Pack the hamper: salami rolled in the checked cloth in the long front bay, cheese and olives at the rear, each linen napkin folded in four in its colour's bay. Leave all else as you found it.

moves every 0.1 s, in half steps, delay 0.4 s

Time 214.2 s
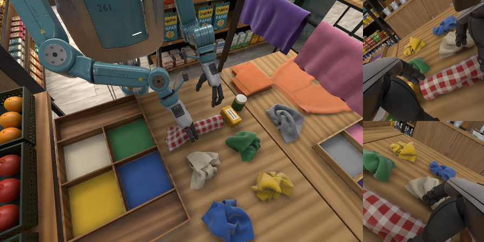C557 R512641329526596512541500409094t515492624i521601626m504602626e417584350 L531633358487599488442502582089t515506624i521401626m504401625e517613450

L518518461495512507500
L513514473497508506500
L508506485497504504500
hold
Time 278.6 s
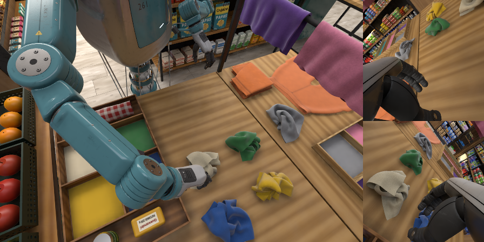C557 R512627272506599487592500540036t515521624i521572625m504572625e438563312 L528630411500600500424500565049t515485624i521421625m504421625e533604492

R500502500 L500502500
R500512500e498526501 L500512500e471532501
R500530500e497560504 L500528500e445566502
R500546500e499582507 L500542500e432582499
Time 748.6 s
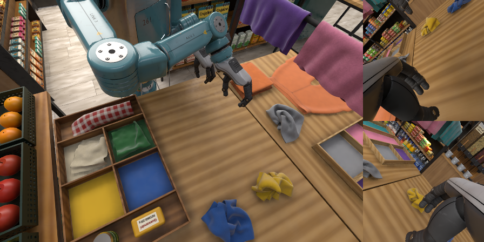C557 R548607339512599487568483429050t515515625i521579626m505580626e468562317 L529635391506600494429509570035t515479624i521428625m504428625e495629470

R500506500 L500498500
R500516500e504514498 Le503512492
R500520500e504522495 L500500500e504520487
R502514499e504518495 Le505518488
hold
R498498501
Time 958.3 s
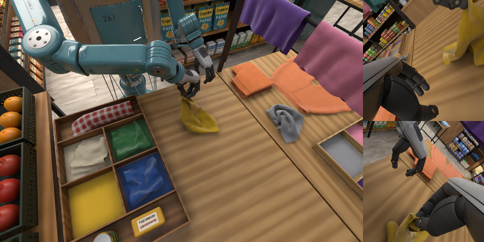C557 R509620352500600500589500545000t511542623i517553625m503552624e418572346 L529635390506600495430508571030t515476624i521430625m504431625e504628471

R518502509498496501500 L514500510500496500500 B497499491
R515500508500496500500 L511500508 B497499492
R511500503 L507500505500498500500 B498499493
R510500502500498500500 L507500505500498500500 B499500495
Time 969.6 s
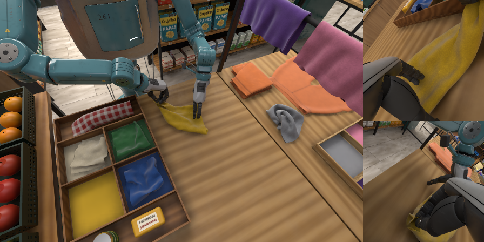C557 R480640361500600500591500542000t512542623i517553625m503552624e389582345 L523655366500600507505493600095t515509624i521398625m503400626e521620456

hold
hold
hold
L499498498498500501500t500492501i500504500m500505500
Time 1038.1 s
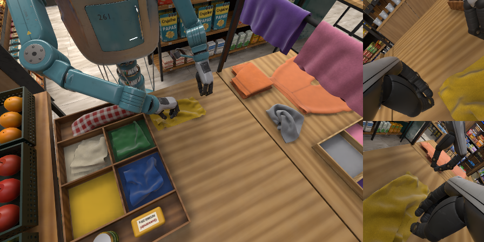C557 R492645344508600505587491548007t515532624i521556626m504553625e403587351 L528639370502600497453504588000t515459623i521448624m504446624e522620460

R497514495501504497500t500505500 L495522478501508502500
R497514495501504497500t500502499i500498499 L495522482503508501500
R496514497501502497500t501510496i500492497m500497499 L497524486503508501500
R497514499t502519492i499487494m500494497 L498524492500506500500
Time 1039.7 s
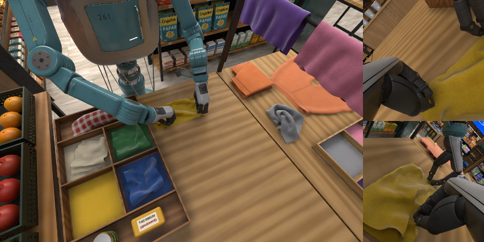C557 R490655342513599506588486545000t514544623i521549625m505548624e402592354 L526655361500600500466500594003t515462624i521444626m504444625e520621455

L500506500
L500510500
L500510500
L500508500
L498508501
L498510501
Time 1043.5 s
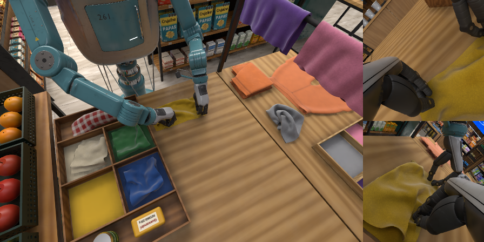C557 R491657342513599506588486545000t514544623i522548625m505548624e403593355 L526657360500600499466501594003t515462624i521444625m504444625e519621455

Lt501494498i500505498
Lt501497499i500503499m500500501
L499508503t501499500i500501500m500499501
Lt501500500m500498501
Lt501501500i500500501
Lt501501501
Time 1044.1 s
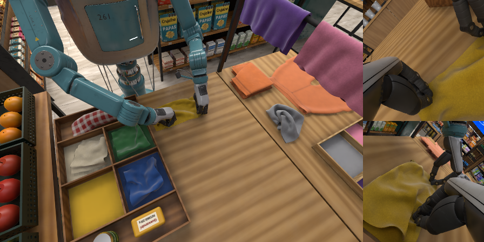C557 R491657342513599506588486545000t514544623i522548625m505548624e403593355 L526657360500600499466501594000t515458623i521447624m504447624e519621455

Lt501501501i500499501
Li500498500
hold
Lm500500501
hold
Lt500501501
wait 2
Lt500501500i500500501
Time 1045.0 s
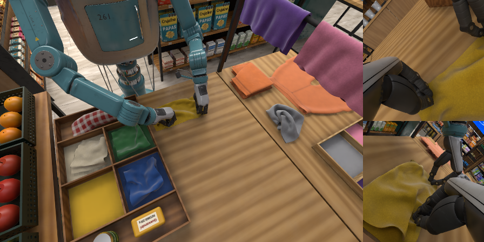C557 R490657342513599506588486545000t514544623i522548625m505548624e403593355 L526657360500600499466501594000t515458624i521447624m504447625e519621455

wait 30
R497504499
R494504497
R490504494
R487504493
R487506493
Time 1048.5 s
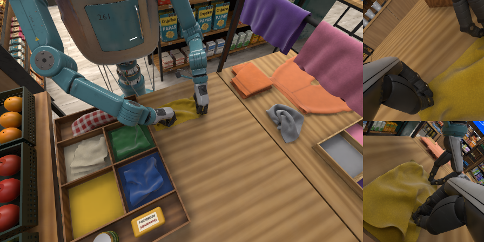C557 R490657342513599506588486545000t514544623i522548625m505548624e403593355 L526657360500600499466501594000t515459624i521448625m504447625e519621455

R486506491
R485506492m499493496
R485506492
R489506492
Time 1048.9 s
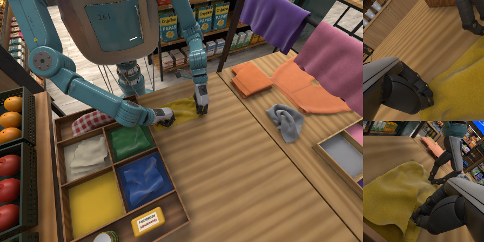C557 R489657341513599506588486545000t514544623i522548625m505548624e401593354 L526657360500600499466501594000t515459624i521448625m504447625e519621455

R492506493
Rm502493497
hold
hold
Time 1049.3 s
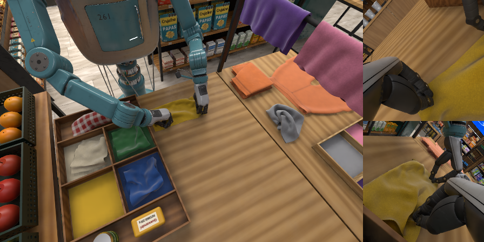C557 R487657340513599507588485545000t513545623i522548625m503548624e400594353 L526657360500600499466501594000t515459624i521448625m504447625e519621455

hold
R497496499499500503500 L499500503
R497488499 L500490504
R500480500499500503500 L502482504
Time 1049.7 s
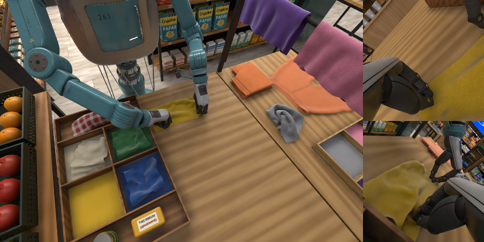C557 R486657340513599507588485545000t514545623i522548625m505548625e399594353 L526657360500600499466501594000t515459624i521448625m504447625e519621455

R501476502497500504500 L501478502
R503478501498500505500 L501478502503498501500t500503500i500498500m500497500
R503480501 L501480502
Rt503513494i498490495m499497497 L500488500i500498500m500498500
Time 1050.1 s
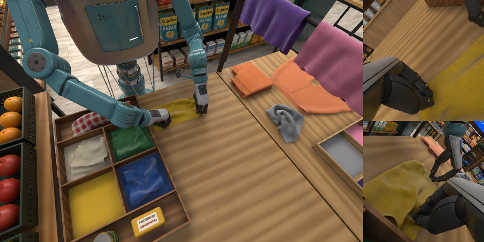C557 R486655339512599506588487545000t514545623i522548625m505548625e398592352 L526655361500600500466500594000t515459624i521447625m504447625e520621455

R500496500t503513495m499497498
Rt503515494m500496498
Rt504521490i497484492m501494497
R500498500t504520490i497484492 L501500502t501503500i500497500m500497500
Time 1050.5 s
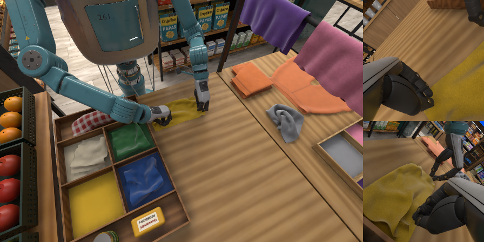C557 R486651340509599505589490545000t514545623i522548625m505548625e398590351 L526651361500600501465499594002t515462624i521445625m504444625e521620454

R502492504498500501500t503508496i498494497m500503499 L503492505499496498500t501509500i500491500m500491500
R505486506t502485502i501514501m499520503 L506482511497494499500t500513500i500486500m500487500
R508478511499500503500t501470503i501523501m500529501 L507474519497490499500t500511500i500489500
R512472514497500504500t501469502i501523500m500523500 L508468525497488499500
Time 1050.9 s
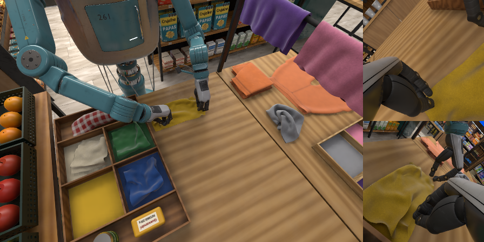C557 R486650340509599505589490545000t514546622i521550625m504548625e398590351 L526651361500600501465499594004t515463624i521444625m504443625e521620454

R514472518497500504500t500481500i499518499m500513499 L508464528497486499500
R515474519497500504500i499509499 L506466529497486499500
R515478519 L507472530497488499500
R515482519499500503500 L507476530499488498500
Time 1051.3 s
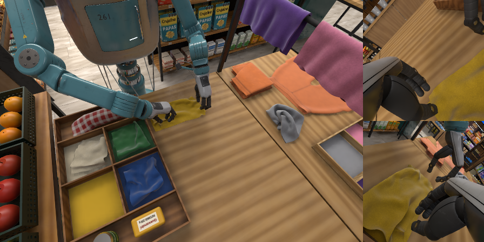C557 R487647341508600504589491545027t515527625i522567626m504571626e398589350 L527646364500600499460501591028t515475624i521431625m504431625e521620456

R515486519498500505500 L505480531499486498500
R516490521e515484499 L503482532496486497500
R516496521499500503500 L502488535496486497500
R517498520499502503500 L501492536499486498500
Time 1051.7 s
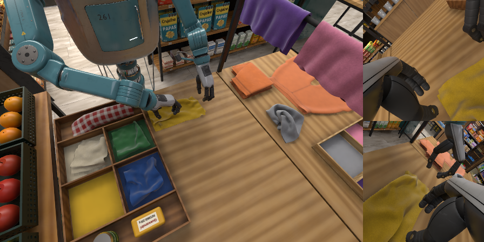C557 R491641346505600502589495545050t515515624i521579625m504579625e400585349 L529639371502600497450503587031t515476624i521430625m504430625e521620461

R518500522499502503500 L499494537499486498500
R519500524498502501500 L497496538497484499500
R520500526498502501500 L496496540497484499500
R520500526499500503500 L496498540499486498500
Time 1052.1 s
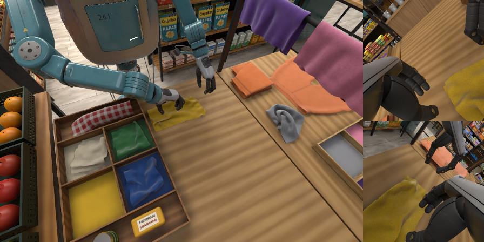C557 R494640350502600501589498545050t515514624i521579625m504579625e403583349 L529636379504600495441506581031t515476624i521430625m504430625e520621466

R517500520499500503500 L497500533499488498500
R512502514 L497500524499492498500
R506500508 L498500513
L500500504
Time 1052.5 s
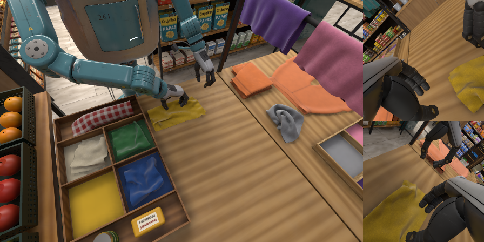C557 R498640355501600500590499544050t515514624i521579625m504579625e406583350 L529635386505600494433508574031t515476624i521430625m504430625e518622471

hold
hold
R500506500
R501512502
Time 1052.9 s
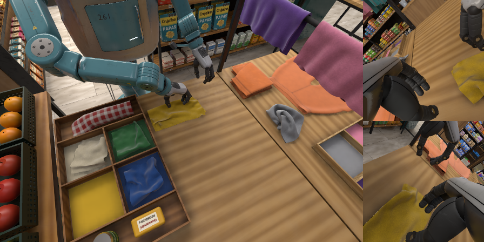C557 R500640358500600500590500544050t515514624i521579625m504579625e409582352 L529635390506600493430509571031t515476624i521430625m504430625e516622476

R501518502500498500500
R502520504500496500500
R502522504500496500500
R502524504500496500500
R501524502500496500500
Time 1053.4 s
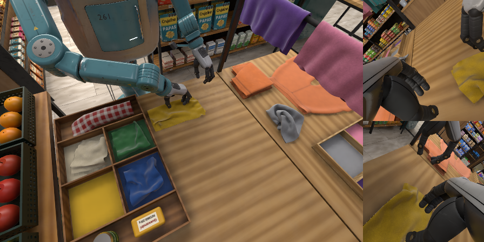C557 R500641358500600500590500544050t515514624i521579625m504579625e409583352 L529635390506600493430509571031t515476624i521430625m504430625e516622476

R501524502
R503522501500498500500
R501524502499496498500
R500524500
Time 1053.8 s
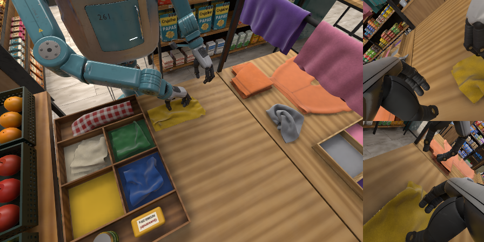C557 R500646358500600500589500546050t515514624i521579625m504579625e411585354 L529635390506600493430509571031t515476624i521430625m504430625e516622476

R500524500502498499500
R500518500
R501514502500498500500
hold
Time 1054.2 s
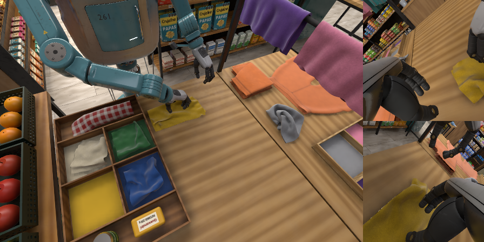C557 R500652359501600500587499549050t515514624i521579625m504579625e412589357 L529635390506600493430509571031t515476624i521430625m504430625e516622476

hold
hold
hold
hold
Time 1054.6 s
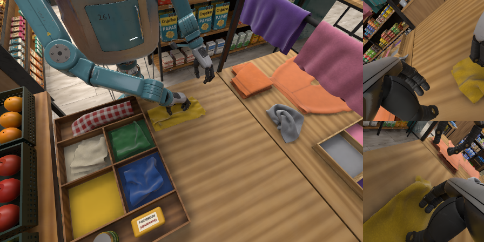C557 R501655359501600501587499550050t515514624i521579625m504579625e413590359 L529635390506600493430509571031t515476624i521430625m504430625e516622476

R500502500
R500504500
R500506500
hold
R500504500
R500504500
R500504500
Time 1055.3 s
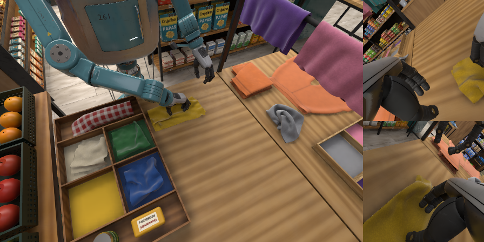C557 R501656359501600500587499550050t515514624i521579625m504579625e414590359 L529635390506600493430509571031t515476624i521430625m504430625e516622476

R500504500
R500504500
R500506500
hold
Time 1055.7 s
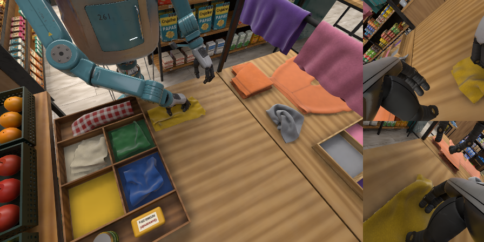C557 R501656359501600500587499550050t515514624i521579625m504579625e414591359 L529635390506600493430509571031t515476624i521430625m504430625e516622476

hold
Rm500501500
hold
hold
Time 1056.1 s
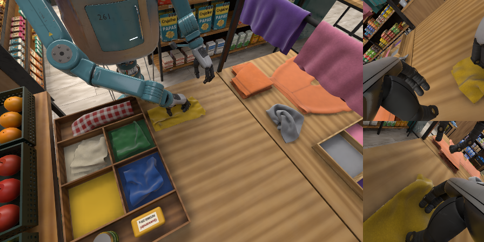C557 R501657359501600500587499550050t515514624i521579625m504579625e414591359 L528635390506600493430509571031t515476624i521430625m504430625e516622476

hold
R500508500t500500501
Rm501501500
R498506501
Rt500501500m500501500
hold
Rt500501500m499500500
hold
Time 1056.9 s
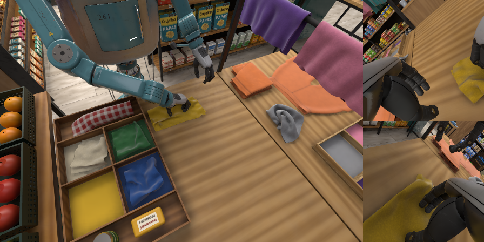C557 R501657359501600500587499550051t515513625i521579625m504579625e414591360 L528635390506600493430509571031t515476624i521430625m504430625e516622476

Rt500501500
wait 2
Rt500505500i500495500m500495500
hold
Ri500495500m500495500
Rt500505500i500495500m500495500
Ri500495500m500495500
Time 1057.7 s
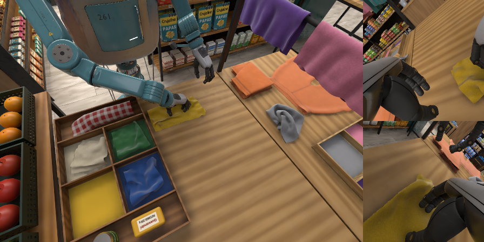C557 R501657359501600500587500550050t515514625i521578625m504579625e414591360 L528635390506600493430509571031t515476624i521430625m504430625e516622476

Rt500505500i500495500m500495500
Rt500506499i500495500m500495500
Rt500506499i500495500m500495500
Rt500506500i500495500m500495500
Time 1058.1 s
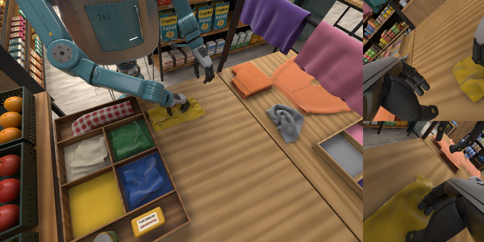C557 R501657359500600500587500550041t515516625i521571625m504572625e414591359 L528635390506600493430509571031t515476624i521430625m504430625e516622476

Rt500505500i500495500m500495500
Rt500505500i500495500m500495500
Rt500506500i500495500m500495500
Rt500506500i500495500m500495500
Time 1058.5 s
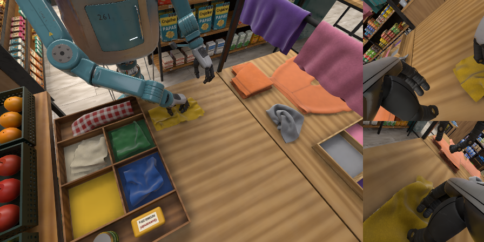C557 R501657359501600500587499550031t515520624i521566625m504566625e414591360 L529635390506600493430509571031t515476624i521430625m504430625e516622476

Rt500506500i500494500m500495500
Rt500506500i500494500m500495500
Rt500507500i500494500m500495500
Rt501507500i500494500m500495500
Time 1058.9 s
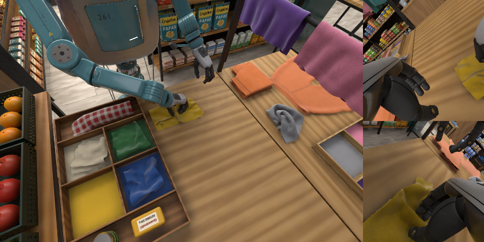C557 R501657359501600500587499550021t515524625i521560626m504560625e414591359 L528635390506600493430509571031t515476624i521430625m504430625e516622476

Rt501507500i500493499m500495500
Rt500507500i500493498m500494500
Rt500508499m500494499
Rt500504499i500499500m500499500
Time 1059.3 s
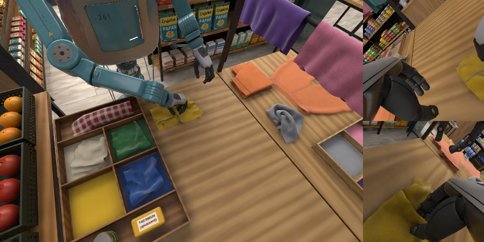C557 R501656359501600500587499550010t515529625i521554626m504554626e414591359 L528635390506600493430509571031t515476624i521430625m504430625e516622476

Rt501509498i499496499m501498499
Rt501516495i498490496m501496497
Rt502524491i498485493m501493496
Rt503530488i498482491m501491495
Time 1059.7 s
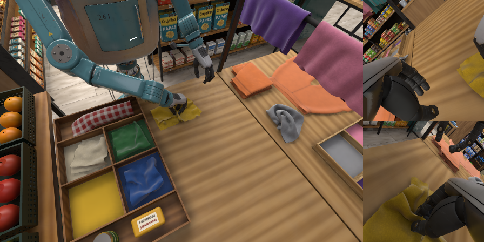C557 R501656359501600500587499550001t515534625i522550625m504549626e414591359 L528635390506600493430509571031t515476624i521430625m504430625e516622476

hold
Rm500490495
hold
hold
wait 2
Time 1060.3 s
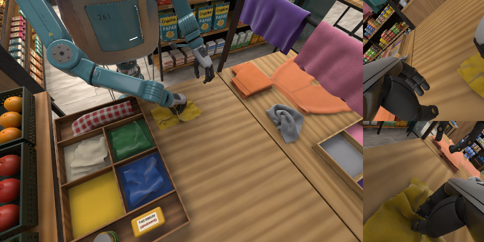C557 R501656359501600500587499550000t515534625i521549625m506550626e414591359 L528635390506600493430509571031t515476624i521430625m504430625e516622476

hold
R500498500
R498494501
R498484501
R500474500
R500470500
R500470500
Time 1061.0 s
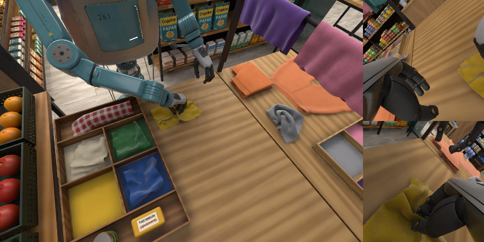C557 R501656359501600500587499550000t515534625i521549625m504550626e414591359 L529635390506600494430509571031t515476624i521430625m504430625e516622476

R500470500
R500470500501500502500
R500470500
R500470500
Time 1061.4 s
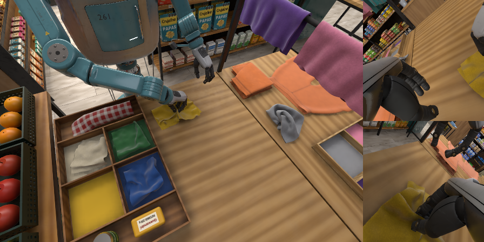C557 R501651359501600500587499550000t515534625i521549625m504550626e412588357 L529635390506600493430509571031t515476624i521430625m504430625e516622476

R500470500
R500470500
R500470500
R500470500500502500500
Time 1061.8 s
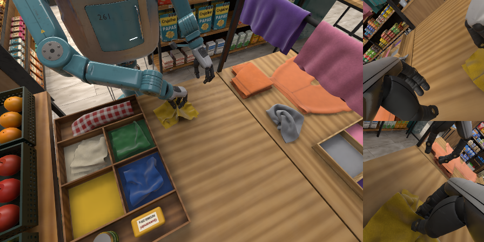C557 R501644359500600501587499550000t515534625i521549625m504550626e411585355 L529635390506600493430509571031t515476624i521430625m504430625e516622476

R500470500500504500500
R500470500500506500500e494478488
R497470499500506500500
R497470499501506502500
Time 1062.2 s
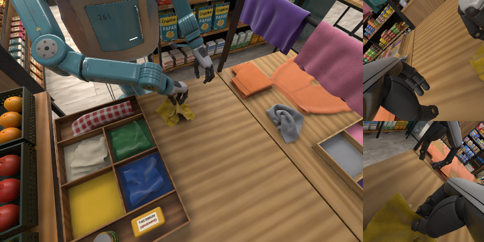C557 R501638359500600501587500549000t515534625i521549625m504550626e411583353 L529635390506600493430509571031t515476624i521430625m504430625e516622476

R497470499501506502500
R499470498500504500500
R497470499500504500500
R497468499500506500500
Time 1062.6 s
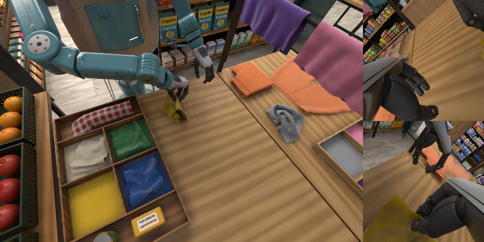C557 R500632359500600500589500546000t515534625i521549625m504550626e409579351 L529635390506600493430509571031t515476624i521430625m504430625e516622476

R497470499500506500500
R497472499500504500500
R498476496500504500500
R499482498
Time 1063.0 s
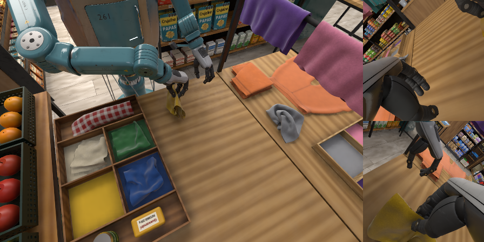C557 R500625359500600500590500543000t515534625i521549625m504550626e408576349 L529635390506600493430509571031t515476624i521430625m504430625e516622476

R500492500500502500500
hold
hold
hold
